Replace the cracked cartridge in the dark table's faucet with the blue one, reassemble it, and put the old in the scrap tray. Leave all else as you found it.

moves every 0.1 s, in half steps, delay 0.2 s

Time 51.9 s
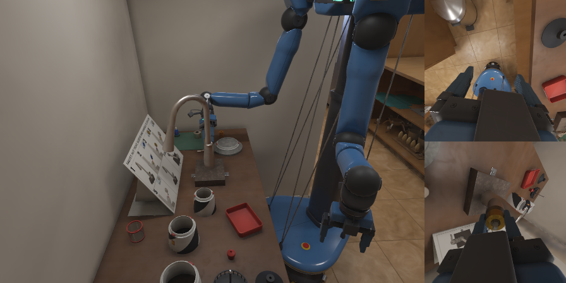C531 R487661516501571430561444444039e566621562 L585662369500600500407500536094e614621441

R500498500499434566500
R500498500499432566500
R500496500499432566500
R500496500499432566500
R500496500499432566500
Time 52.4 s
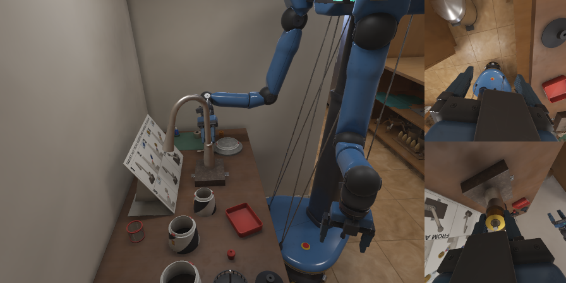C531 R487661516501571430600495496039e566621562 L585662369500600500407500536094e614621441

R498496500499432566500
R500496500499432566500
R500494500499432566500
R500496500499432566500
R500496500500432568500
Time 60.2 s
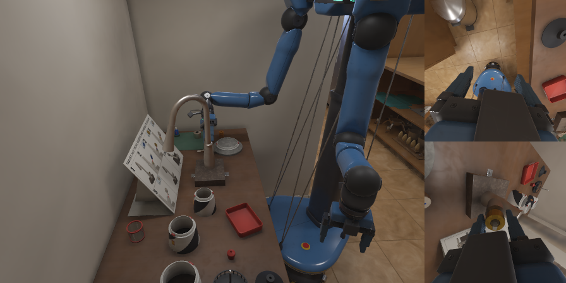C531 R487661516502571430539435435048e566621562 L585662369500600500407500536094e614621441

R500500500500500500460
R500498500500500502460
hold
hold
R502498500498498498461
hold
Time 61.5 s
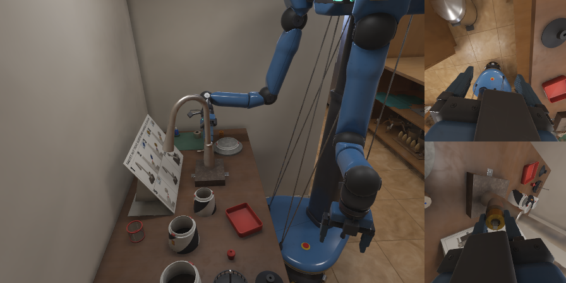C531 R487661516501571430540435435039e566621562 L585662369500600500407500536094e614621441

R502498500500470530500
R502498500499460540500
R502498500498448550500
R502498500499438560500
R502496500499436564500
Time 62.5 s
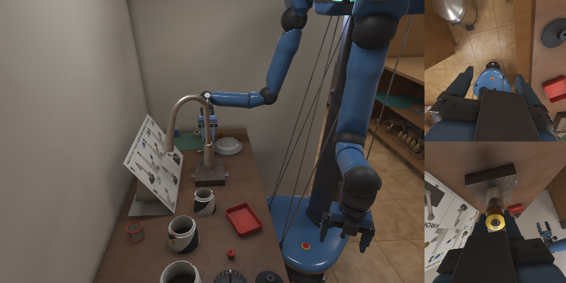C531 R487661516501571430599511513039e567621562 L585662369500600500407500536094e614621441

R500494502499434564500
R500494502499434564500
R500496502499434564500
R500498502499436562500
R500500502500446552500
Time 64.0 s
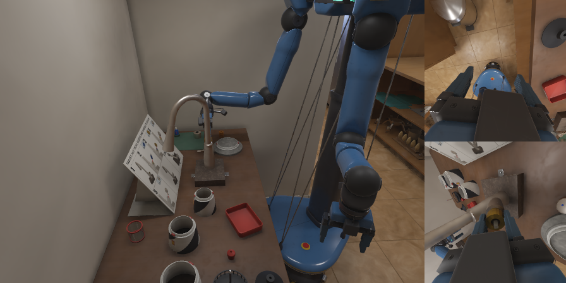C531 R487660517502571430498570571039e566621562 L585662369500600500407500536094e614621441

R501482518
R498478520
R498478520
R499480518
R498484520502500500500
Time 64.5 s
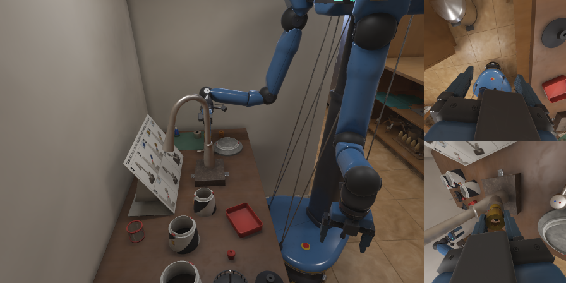C531 R487655522501571430498570571039e566621563 L585662369500600500407500536094e614621441

R494498530508500501500
R487512541516500499500
R478528550524500500500
R471538556530500500500
R469542558532500501500
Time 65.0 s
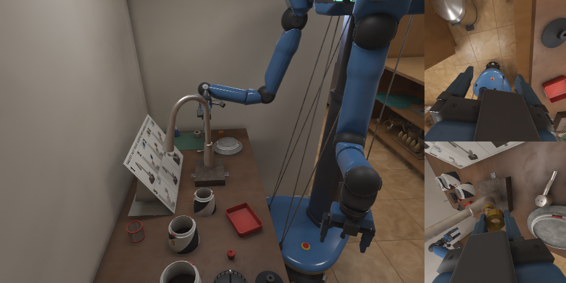C531 R484657531501578438498562578039e562620564 L585662369500600500407500536094e614621441

R469540560532500501500
R471542560532500501500
R471544562534500503500
R469542562534500503500
R469540560534500501500
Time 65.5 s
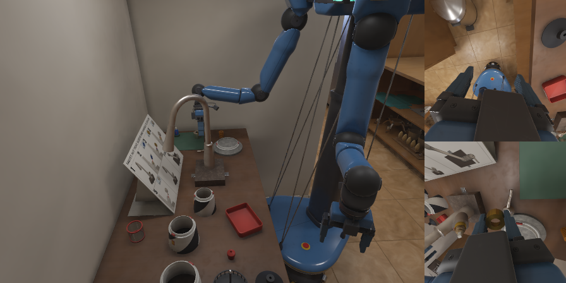C531 R475669548501593464498536593039e555617565 L585662369500600500407500536094e614621441

R471538560534500501500
R473538560532500503500
R478538552528500502500
R483538541524500502500
R492538523514500501500
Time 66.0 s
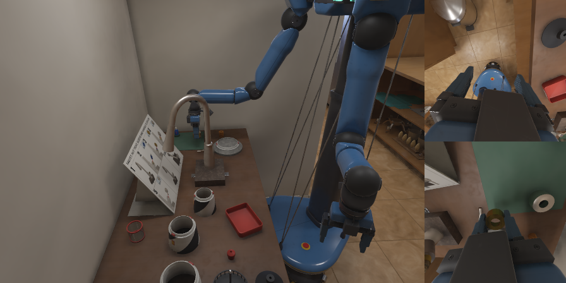C531 R468680564500600493497507600039e547613565 L585662369500600500407500536094e614621441

R497538508506500500500
R500538502
R500534500
R500524500
R500514500
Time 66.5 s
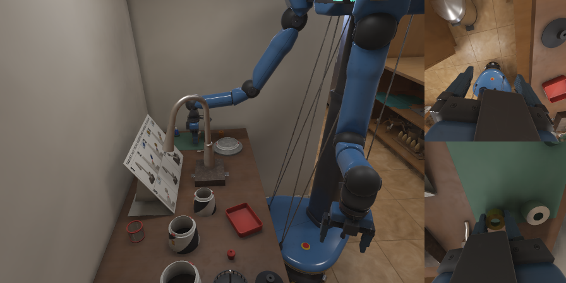C531 R467691567500600500497500600039e544611565 L585662369500600500407500536094e614621441

R500506500
R500504500
hold
hold
hold
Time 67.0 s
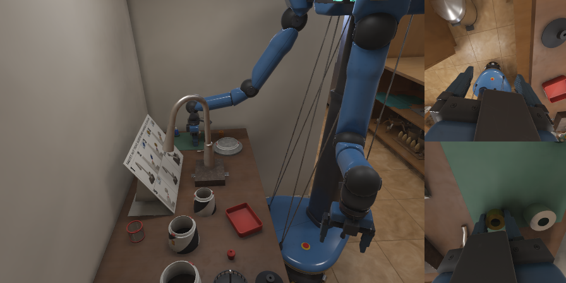C531 R466693567500600500497500600039e543611565 L585662369500600500407500536094e614621441

hold
R500500500500500500514
R500502500500500500511
R500500500
hold
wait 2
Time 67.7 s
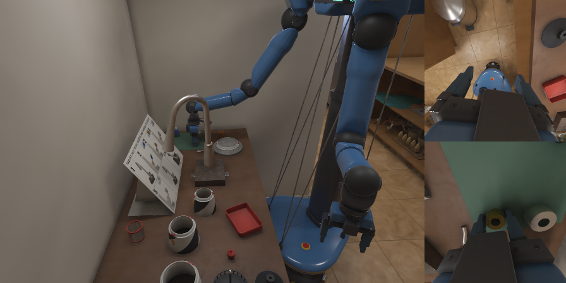C531 R466694567500600500497500600050e542611565 L585662369500600500407500536094e614621441

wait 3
R500492500
R502480500
R502468502
R502460500
R505456492496500500500
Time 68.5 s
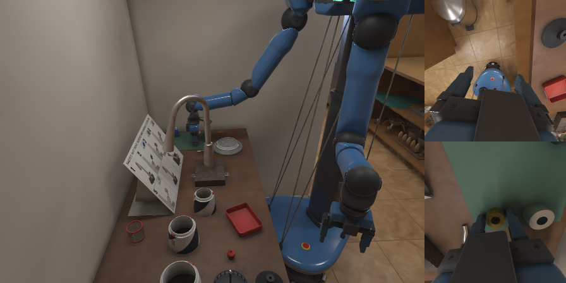C531 R467691567500600500497500600050e544612565 L585662369500600500407500536094e614621441

R510456481490500499500
R517456465480500500500
R524456452472500500486
R531458444468500497500
R533456441468500497500
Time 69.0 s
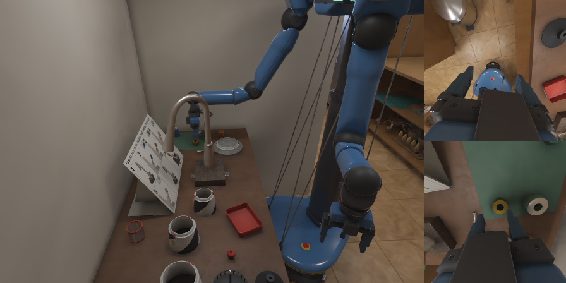C531 R469679562500599489497511599050e550615565 L585662369500600500407500536094e614621441

R531454440466500499500
R529454442466500499500
R527452444466500499500
R529452444466500497500
R529452442466500497500
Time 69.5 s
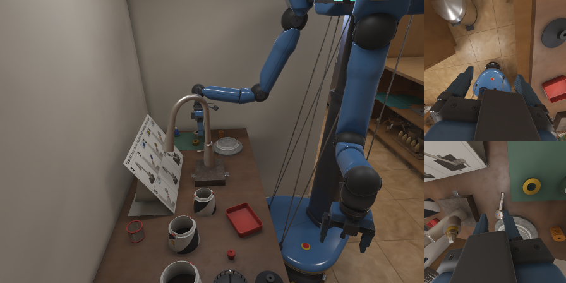C531 R478666546500592460498540592036e558618565 L585662369500600500407500536094e614621441

R527452442466500499500
R527456446468500499500
R526464450472500500500
R519482459482500499500
R510498471490500499500
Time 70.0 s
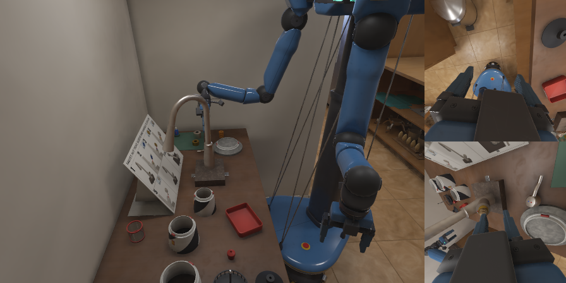C531 R485653530501575434498566575036e564620565 L585662369500600500407500536094e614621441

R503506482
R501508492
R500504496
hold
hold
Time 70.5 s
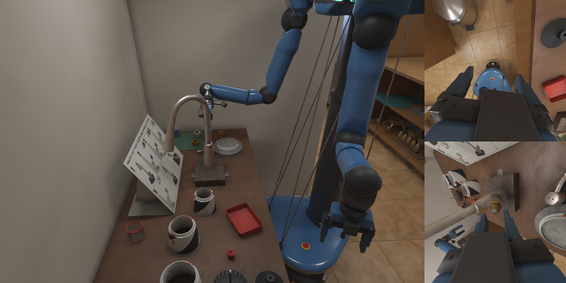C531 R487653524501571429498571571036e566621564 L585662369500600500407500536094e614621441

hold
R498502498500500500482
R499506492
R499510488
R499512486
R499512486
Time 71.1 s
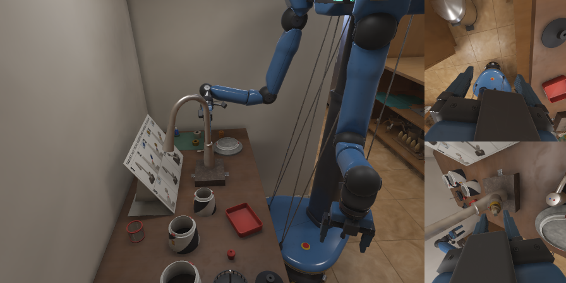C531 R487654523501571429498571571032e566621564 L585662369500600500407500536094e614621441

R499512488
R501508492
R500504496
R500502498
hold
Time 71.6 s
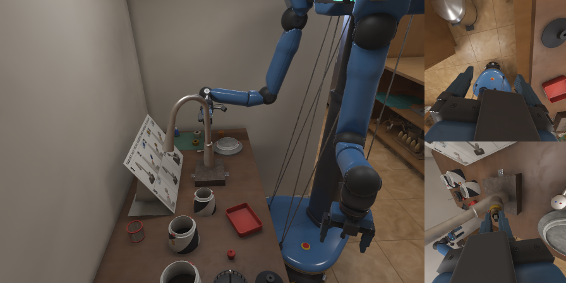C531 R487657520501571429498571571018e566621563 L585662369500600500407500536094e614621441

R500500500500500500482
hold
hold
hold
hold
hold
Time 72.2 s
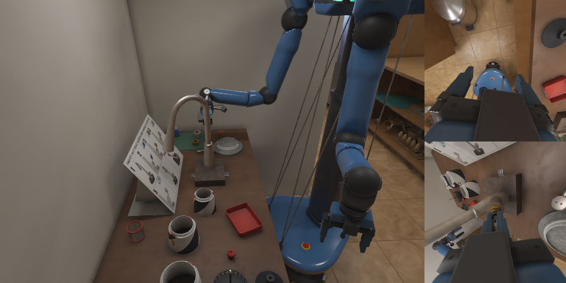C531 R487657520501571429498571571007e566621563 L585662369500600500407500536094e614621441

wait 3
R500498502
R500496504
R500496504
R500496502
R500496502
R500496502
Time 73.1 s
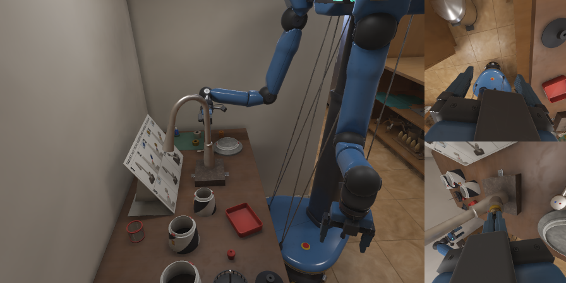C531 R487657520501571429498571571007e566621563 L585662369500600500407500536094e614621441

R502496502
R500494502
R500494504
R500494504
hold
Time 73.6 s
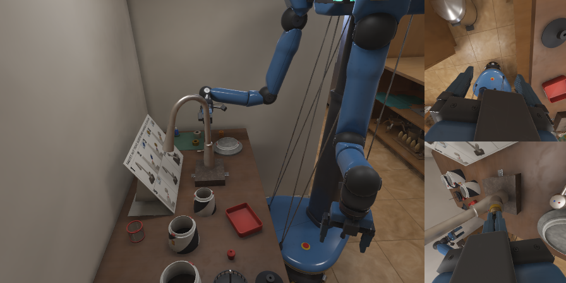C531 R487656521501571430498570571007e566621563 L585662369500600500407500536094e614621441

R500496500
hold
hold
hold
R502496502
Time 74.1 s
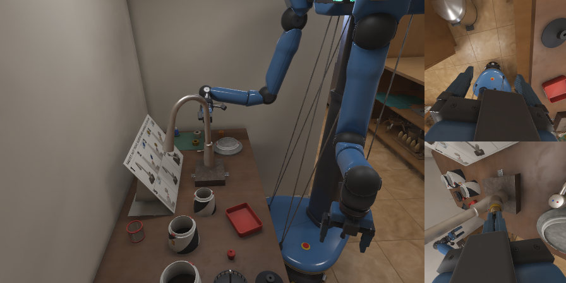C531 R487655522502571430498570571007e566621563 L585662369500600500407500536094e614621441

R501494506
R501492508
R501490510
R501488512
R501486514
R501486514
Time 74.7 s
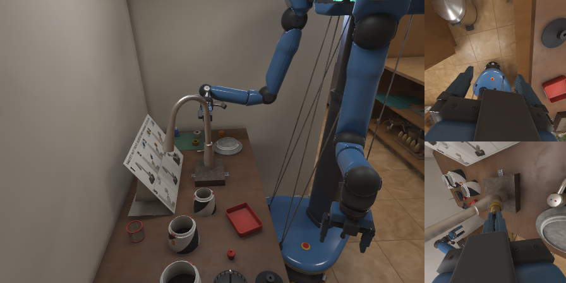C531 R487653524501571429498571571007e566621564 L585662369500600500407500536094e614621441

R499488512
R499488510
R501490510
R499492508
hold
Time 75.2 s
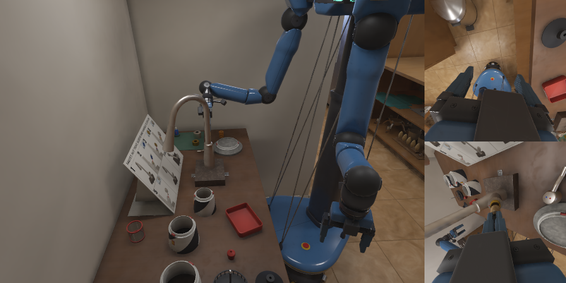C531 R487650527501571429498571571007e565620565 L585662369500600500407500536094e614621441

hold
hold
hold
R512502499
R526506500
R544514500
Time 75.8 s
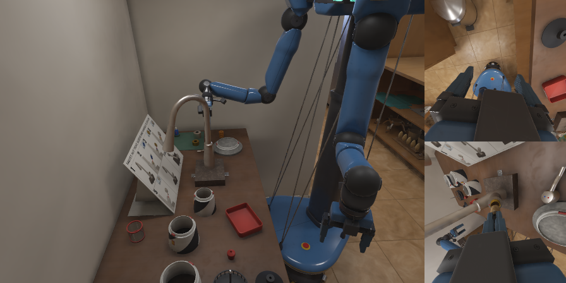C531 R488650528501571429498571571007e566621565 L585662369500600500407500536094e614621441

R558520501
R564522501
R562518499
R559518489
R552518476
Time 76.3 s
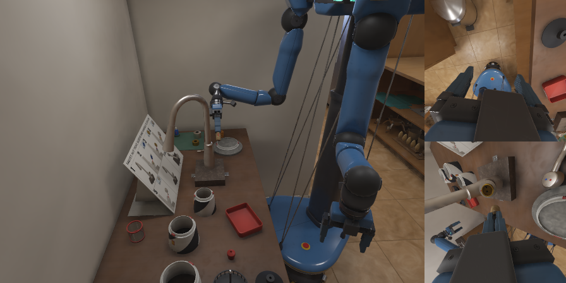C531 R503654528501571429498571571007e581623564 L585662369500600500407500536094e614621441

R542520451
R534522427
R529522418
R529522416
R529520416
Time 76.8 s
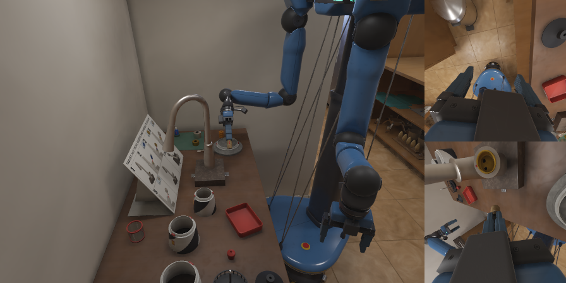C531 R514660513501571430498570571007e592624564 L585662369500600500407500536094e614621441

R527518414498500500500
R522518409496500500500
R512518407494500500500
R506516408494500500500
R504514408492500499500
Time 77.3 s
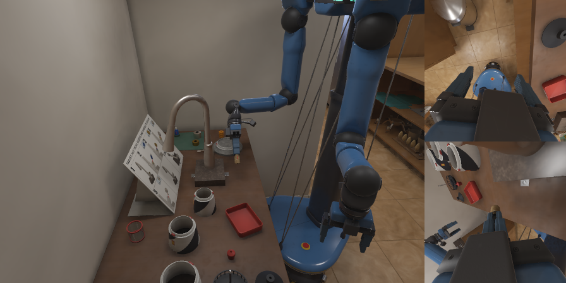C531 R521666488502570428498572570007e592624565 L585662369500600500407500536094e614621441

R506512408492500499500
R506512408492500501500
R504510406492500501500
R504508404490500499500
R502510404490500499500
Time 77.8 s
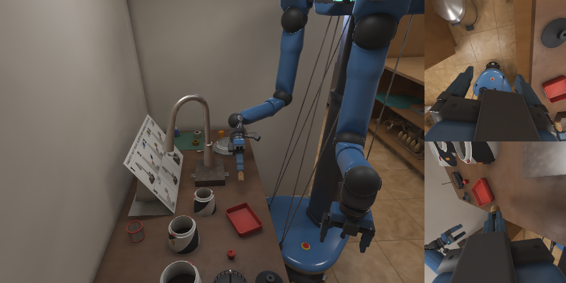C531 R522670463502565424498576565007e582623558 L585662369500600500407500536094e614621441

R502512406492500499500
R502512408492500499500
R501512414492500501500
R500514428
R499518442496502500500
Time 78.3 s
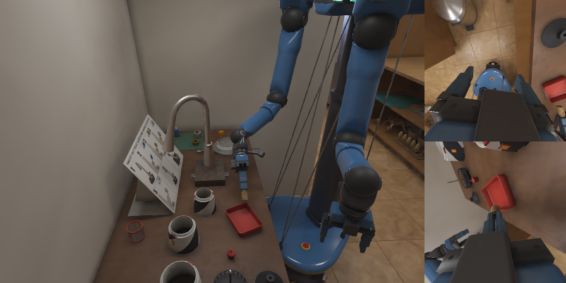C531 R523674437502559419498581559007e572620544 L585662369500600500407500536094e614621441

R497524460
R496528474
R496526482
R495524486
R497520488
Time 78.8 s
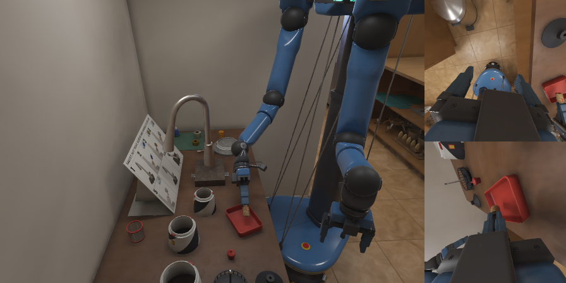C531 R523681427502557418499582557007e566615533 L585662369500600500407500536094e614621441

R499514492
hold
hold
R500498500
hold
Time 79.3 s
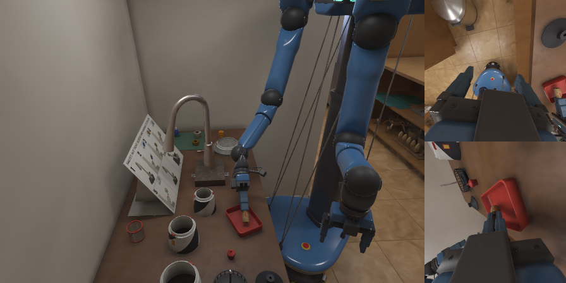C531 R522684425502557418499582557007e564613530 L585662369500600500407500536094e614621441

R500500500
R500504500
R500508500
R500508500
R502506500500500500515
R502502500500500500513
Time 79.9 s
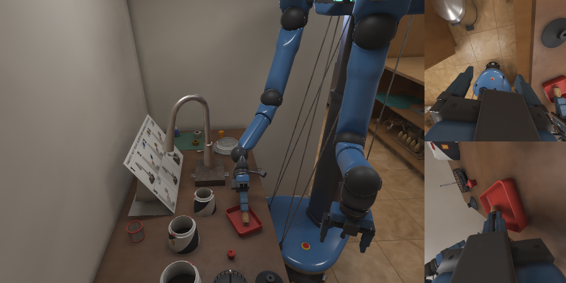C531 R522686425502557418499582557007e563612529 L585662369500600500407500536094e614621441

hold
hold
hold
R500500500
hold
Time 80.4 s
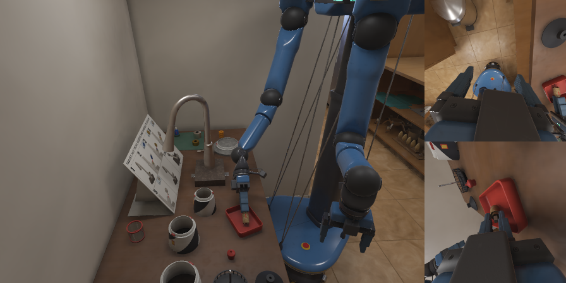C531 R523686425502557418499582557020e563612528 L585662369500600500407500536094e614621441

hold
R498496506
R497492512
R499490516
R497486518
R499482518
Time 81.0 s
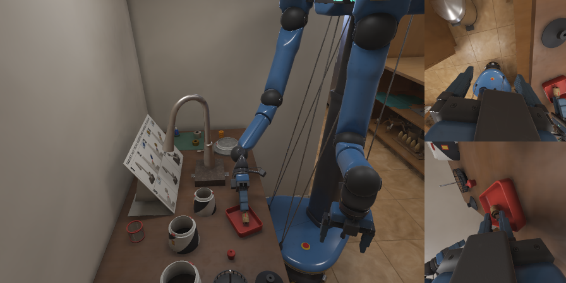C531 R522685427502557418499582557020e564614531 L585662369500600500407500536094e614621441

R501478518
R501476518
R501476516
R501486508
hold
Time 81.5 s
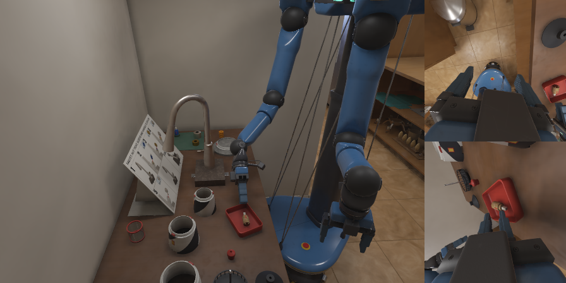C531 R522679432502557418499582557020e568617538 L585662369500600500407500536094e614621441

R500498500
hold
hold
R501496518502500500503
R503490540504500500500
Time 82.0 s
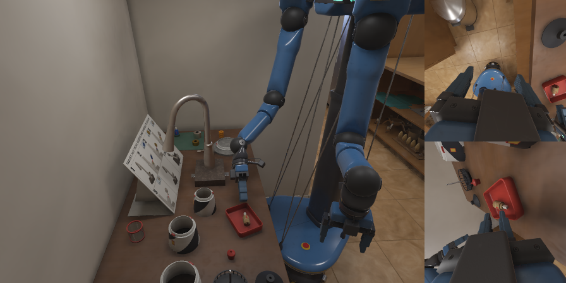C531 R522678432502557418499582557020e569618538 L585662369500600500407500536094e614621441

R503486566506500500500
R499482586506500500500
R500480594508500501500
R504476597508500501500
R502474596508500499500
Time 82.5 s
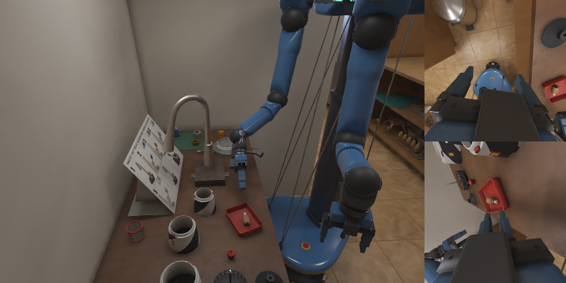C531 R522674451501562422498578562023e577622552 L585662369500600500407500536094e614621441

R498476596508498499500
R498476600508498501500
R500476602508500501500
R498476602508500501500
R494478602508500501500
